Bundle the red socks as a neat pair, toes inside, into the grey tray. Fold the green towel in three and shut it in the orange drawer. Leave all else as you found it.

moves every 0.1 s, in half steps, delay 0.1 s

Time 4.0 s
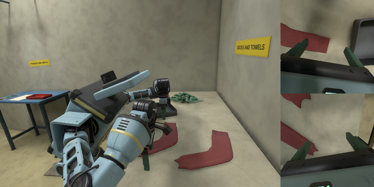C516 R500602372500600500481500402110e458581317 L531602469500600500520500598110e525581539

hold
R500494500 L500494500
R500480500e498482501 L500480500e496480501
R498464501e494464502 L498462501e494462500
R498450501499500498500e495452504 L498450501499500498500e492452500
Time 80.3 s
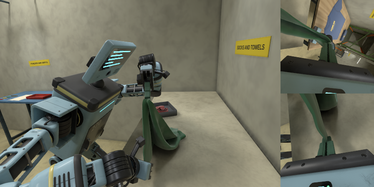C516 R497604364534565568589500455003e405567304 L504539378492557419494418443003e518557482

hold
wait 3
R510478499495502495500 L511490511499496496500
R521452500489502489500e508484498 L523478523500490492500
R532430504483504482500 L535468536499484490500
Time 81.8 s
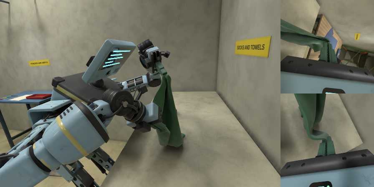C516 R517562366562568539577454457003e422557306 L526520400532554422495419442003e520543498

R558406507477506475500 L564458551498478486500
R559408511477506477500e558450528 L565458548498480486500
R558410515477506477500 L569460547500480485500
R560410514477506477500 L572460550500480485500
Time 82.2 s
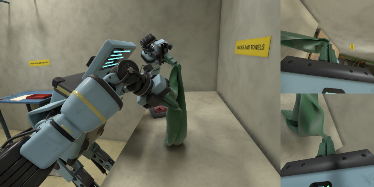C516 R530542367575562525566435463003e435548311 L540511411549550428496419442003e519538505

R563412516479504477500 L573460552500480485500
R567412517479504477500 L577462553500480485500
R567414517480506479500 L577462553498480486500
R565414517480506479500e544448552 L577464553498480486500
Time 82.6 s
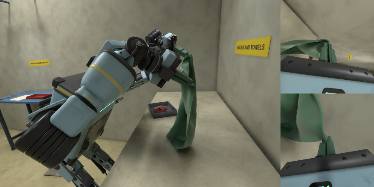C516 R543523371584552513554420473003e447538319 L556503422564544437497419441003e518534510

R565412517479506477500 L578464551500480485500
R564412515479504477500 L576464549500480485500
R560420514480504481500 L571466547499482488500
R552434515483504484500 L561472539499486490500
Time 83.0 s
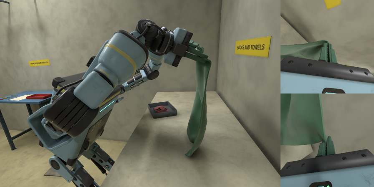C516 R557505374591541503541410484003e457528331 L573495433576537447498419441003e517532513

R539450514488504487500 L546476531500488492500
R521474507493502491500 L525486516
L507494504
hold
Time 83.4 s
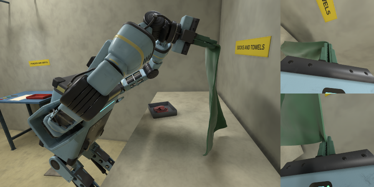C516 R564496377594534498534406491003e462523341 L581491438581533452498419441003e516530513

hold
hold
hold
hold
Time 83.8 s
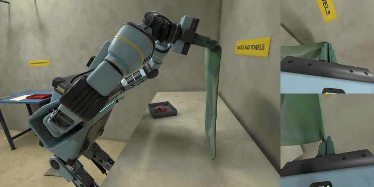C516 R564496377594534498533406491003e462523340 L581491438581533452498419441003e516530513

hold
hold
hold
hold
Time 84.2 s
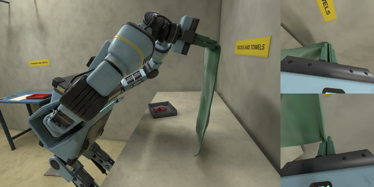C516 R564496377594534498533406491003e462523340 L581491438581533452498419441003e516530513

hold
hold
hold
hold
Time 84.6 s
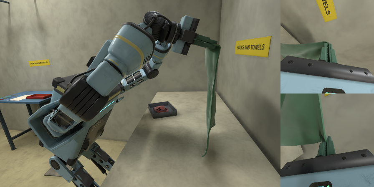C516 R564496377594534498534406491003e462523340 L581491438581533452498419441003e516530513

hold
hold
hold
hold
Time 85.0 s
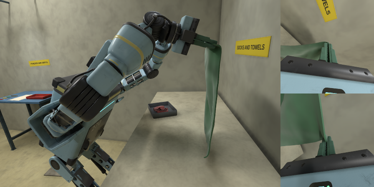C516 R564496377594534498533406491003e462523340 L581491438581533452498419441003e516530513

hold
hold
hold
hold
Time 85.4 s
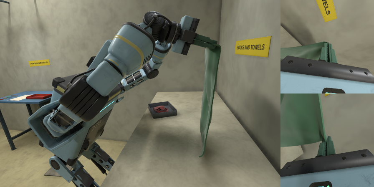C516 R564496377594534498533406491003e462523340 L581491438581533452498419441003e516530513

hold
hold
hold
hold
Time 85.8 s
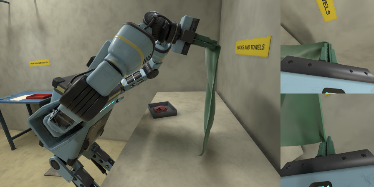C516 R564496377594534498533406491003e462523340 L581491438581533452498419441003e516530513

hold
hold
hold
hold
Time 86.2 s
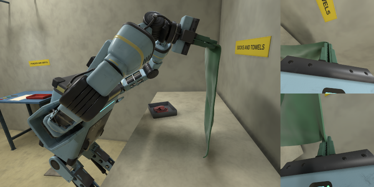C516 R564496377594534498533406491003e462523340 L581491438581533452498419441003e516530513

hold
hold
hold
hold
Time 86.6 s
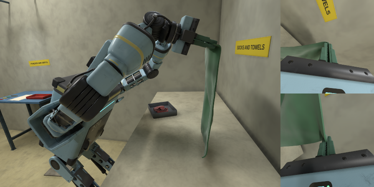C516 R564496377594534498533406491003e462523340 L581491438581533452498419441003e516530513

hold
R485506504501500504500 L485508506501500504500
R467514509503498510500 L468516511503500510500
R450520514504498513500e481494483 L450524516504500515500
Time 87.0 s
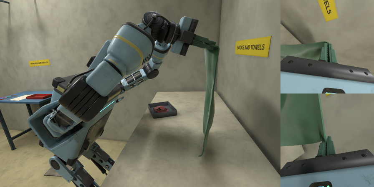C516 R562497377593536499535407490003e462523340 L579492439580535452500419441003e516530513

R440528517507498517500e478494479 L440528517505502519500
R436532516508498521500e480496481 L434534518504502522500
R434534518506498523500e483498484 L433538519505502524500
R431542521507498525500e483500484 L433546519508502527500
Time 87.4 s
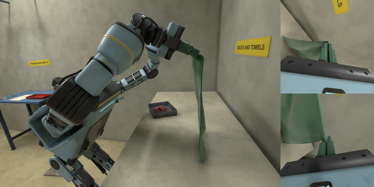C516 R549503381588547502547413486003e457522336 L566499443574547452510422439003e516531518

R429554522510498528500e484504481 L428554518508502529500e498504521
R427564520511496532500e486510481 L426566518507502531500e499508525
R425574523512496534500e488516480 L425574521508502535500e497506534
R423582523512498536500e490520480 L425580521508502537500e491502542
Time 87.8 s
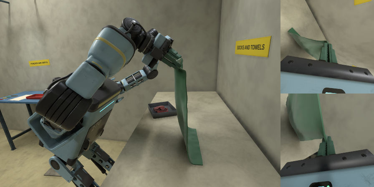C516 R534515385577564507564425482003e454523331 L551511447562563453524428435003e516533524

R422584524512498536500e490520480 L425582521508502537500e488500545
R423584523512498536500e492524479 L425584521508502537500e488502545
R423584521512498536500e492526479 L423586521508502537500e492510538
R423582521512498536500e490526480 L423584521510502537500e498520530
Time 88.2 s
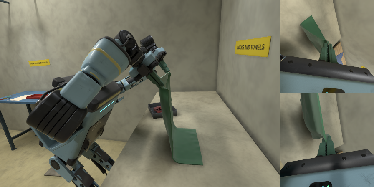C516 R517533390559580514580445477003e451528326 L535528451543579457541440431003e514534533

R421580522510498535500 L425582521510502535500
R419578523507500531500 L421578522511502532500
R419576523506500529500 L417576523511500530500
R419574523506500529500 L417574523512500528500
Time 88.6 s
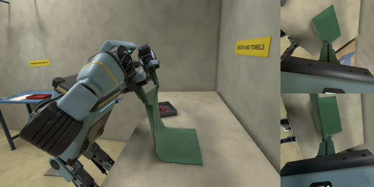C516 R500550395539590519590466474003e449533322 L518546456523590462552456427003e513539539

R419574523504500528500e492520486 L420574524511500526500
R419572523503500526500e493516491 L422574524511500526500
R420572524503500526500e495518491 L421572522511500524500
R421572522503500526500 L421570522513500523500
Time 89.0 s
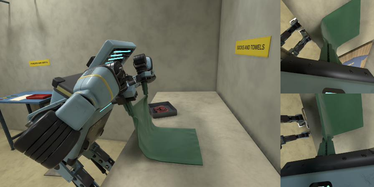C516 R483565400521595522595485473003e447538319 L501561461506595469559472424003e513545544

R424566519505500526500 L425566521512500522500
R438556515504500522500 L436554518509500518500
R453542511502500516500 L452542513506500515500
R473522508501500510500 L473524508505500509500
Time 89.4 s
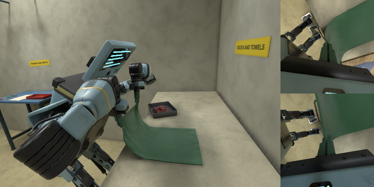C516 R468579403506597524596501473003e447543318 L487574465493597476562485423003e513550545

L490508503
L498500501501500502500
R500500500
hold
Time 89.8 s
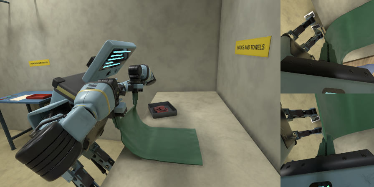C516 R466580404503597524596504473003e447544318 L484576466490597478562488423003e513551546

hold
R518512489501500504500 L510514491501498504500
R539526477500500508500 L526528480502498508500
R567538473496500514500e516524504 L558536471503500510500
R587546476487498514500 L587542470505502509500
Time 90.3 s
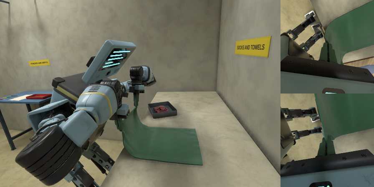C516 R470583402500597524596506473003e447547317 L487579464488597478563490423003e514554545

R595552478480496516500 L602554472503500512500
R597558475474496520500 L603566475503500512500
R593568476467496522500 L599578477503500512500
R584576481463494523500e577510574 L594586478503500512500
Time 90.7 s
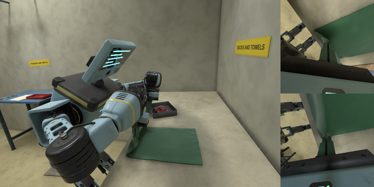C516 R489594397487598511595516474003e459552324 L507590457479596481563498423003e516563541

R570574485460490521500e574492585 L580586482503498510500e508536475
R557562488460488520500e565476590 L563574487502498508500
R541544491461490515500e553472587 L545556490
R528532494465492510514e540476576 L531544491500500500515
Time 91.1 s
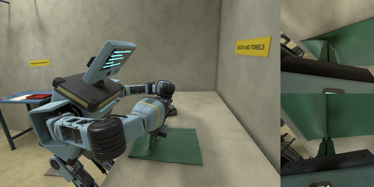C516 R505609393471594483593524474003e474551341 L524608453471594483564506423003e518571535

R516516498478494504512e522478550 L517522495499500498513
R508504498492498500517e506478521 L508506498500500500516
R505498496 L506498498
R510496497 L508498498
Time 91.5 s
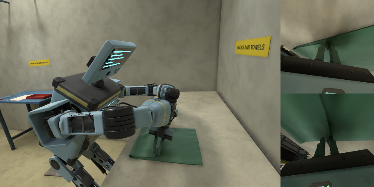C516 R509614392467588466593525473019e479547352 L528614452470594483563506423022e518573533

R522496496 L522496496
R535494492 L533492493
R541486491e506486521 L543484490
R545478490502500499515e505476526 L547474489499506498515
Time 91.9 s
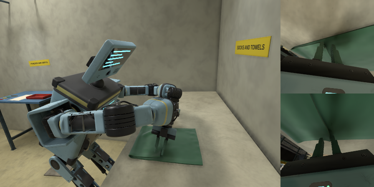C516 R513613391467588466593524473022e480547354 L532613452470594483563506423022e519573531

R549470489505500495500e500478515 L547470489496536493500
R551470484509500489500e496486499 L546470487490570488500
R551476482513500486500e496490495 L541476484490586488500e511470441
R551482482513500486500 L542482486490590488500e509462442
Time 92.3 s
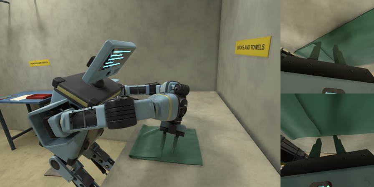C516 R523607388470591470594522474037e481543357 L543607449470595487541501409037e521569522

R551486484511500487500 L540486489488590487500e506466448
R548492485511500489500 L539494489488588487500e503464458
R546498487513500488500 L540500489490590486500e499468461
R546504485513502488500 L542502488490590486500
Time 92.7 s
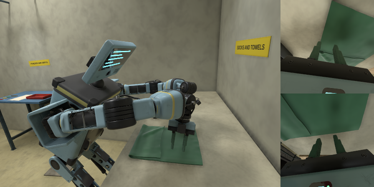C516 R534604385479595478596516476037e480542356 L551604446474597498477492403037e523561511

R544506486511502487500 L540506487488588487500
R542508486511500487500 L540508489488590487500
R542508488513500486500 L539510489488590487500
R542508488513500488500 L538508487490588488500
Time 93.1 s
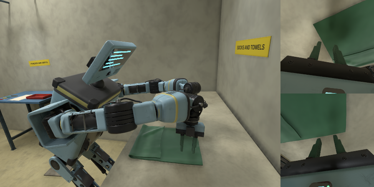C516 R544605381488598487597509476037e481545356 L560605444485599504421491440037e523559503

R542510488511500489500 L537510485490586488500
R541508491511500489500 L536510486490580488500
R533508491509502489500 L530508489491568490500
R525504491506502492500 L523504492492554492500
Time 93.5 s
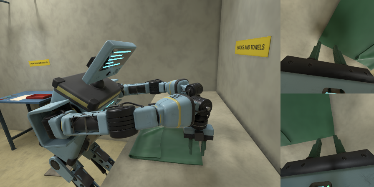C516 R553607379496600496597503476037e482549356 L568607441496600503400496499037e522559499

R513502494 L511500495496530495500
L504500499499510498500
hold
R500500500
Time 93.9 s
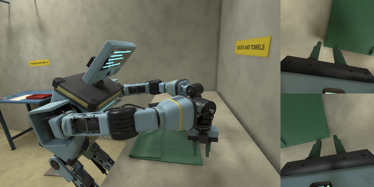C516 R556608378499600499597500476037e482551357 L571607440500600500403500524037e522559499

R502504501502500499500 L500504500
R504522505e504504505 L500522506
R505542509 L501542510
R502544508 L502546508
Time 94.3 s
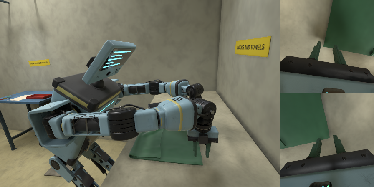C516 R556609378500600500597500476037e482551357 L571609440500600500403500524037e522560500

R501540502 L502540501
R499528498 L501526498
R498518501 L501518498
R498512501 L500512500
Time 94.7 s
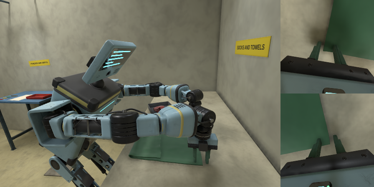C516 R557617379500600500597500476037e483555357 L571617441500600500403500524037e522564500

R500512500500500500491 L500512500500500500491
R496512501 L498510501
R492512502498498501484 L494510502500500500490
R490512503 L492512502
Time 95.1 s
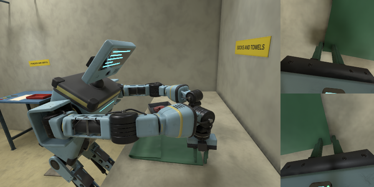C516 R556617379500600500597500475028e483555357 L571617441500600500403500524028e522564501

R490512503500500500490 L493512504500500500491
R488512501 L489512505
R492512500500500500495 L491512505500500500495
R492512500501500502495 L492512502501500502495
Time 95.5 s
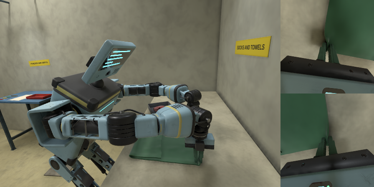C516 R554617380500600500597500476009e482555354 L569617441500600499403501524010e523565503

R494512502 L495512504
hold
R494508502 L494508502
R483486505 L485484504
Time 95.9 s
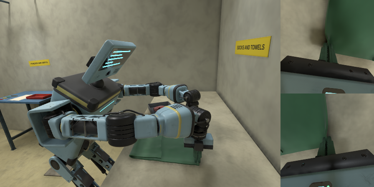C516 R553617380500600500597500476003e481554353 L568617442500600499403500524003e523565504

R469458507 L471458508
R459434509 L458434512
R451426511501500502500e478446475 L447428513501500502500
R442430514499500504500 L439430513501500504500
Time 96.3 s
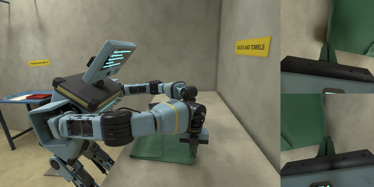C516 R547610382500600500597500476003e478549348 L562610443500600500403500524003e523561509

R433430514501500504500 L431432515
R424430517501500504500 L422430518501500504500
R416428519501500504500e460454468 L416428519502500506500e491450536
R410438521502500506500e458456470 L413436522502500506500e487442537
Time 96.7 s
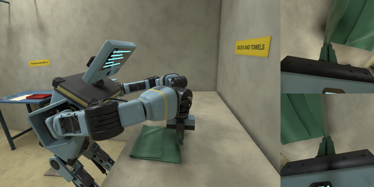C516 R533594385498600500597502476003e471539341 L548595446498600500403498524003e522555517

R406454522502500506500e461468471 L409450523502500506500e490460538
R405486524502500506500e464484468 L406486522502500506500e491488536
R405518522502500506500e471500469 L405518522502500506500
R408542521502500506500e475508470 L405544522502500506500
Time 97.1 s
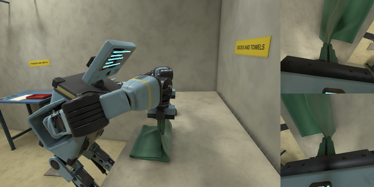C516 R514585390495600501597505476003e462532334 L529585451496600501403496524003e520547525

R412554520502500506500 L408554521502500506500
R420560518502500506500 L416558517502500506500
R428562518 L425560515502500506500
R438564517501500504500e499522490 L437562513
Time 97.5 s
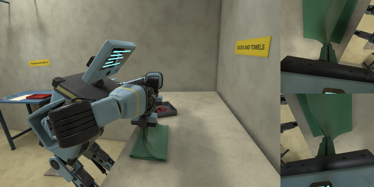C516 R495596394492600502597508476003e458535328 L509596456493600502403493524003e519551531

R448564514501500504500e503518495 L446564513499500504500
R457562510501500504500 L455562510
R469554507501500502517 L467554507501500502517
R482534503 L480534503
